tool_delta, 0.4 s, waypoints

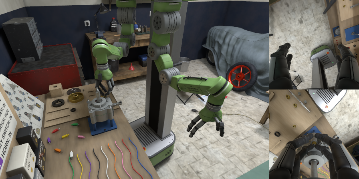R -170 478 753, 0 100 -1, 97 0 -25, 3, tips 18 -9 147, 18 9 146, -18 9 146, -18 -9 147. L 340 575 536, 0 100 0, -100 0 -3, 126, tips 18 74 147, 18 -74 147, -18 -74 147, -18 74 147. Base. Camera 645, 0 52 85, 100 1 0

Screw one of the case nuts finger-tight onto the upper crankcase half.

R495513505501501598501t500500500i500500500m500501500r500499500 L500500500500500500500 B500500500
